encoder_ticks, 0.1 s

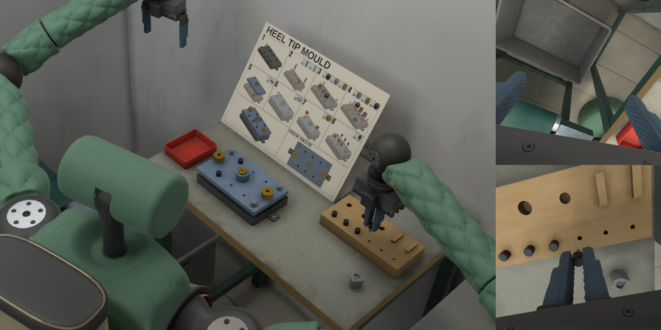R joints 105 66 -87 128 -75 99 -103, 576 -298 94, 0 0 -100, -24 -97 0, 12. L joints 93 56 -67 90 92 -116 34, 797 452 190, 0 0 -100, 0 -100 0, 110. Torso joints 450. Camera -594 -631 1283, 65 37 -66, 54 -84 6
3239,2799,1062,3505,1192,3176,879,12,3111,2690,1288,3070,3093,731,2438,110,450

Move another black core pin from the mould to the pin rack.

3221,2808,1053,3513,1169,3162,874,0,3109,2690,1287,3071,3092,733,2438,110,452
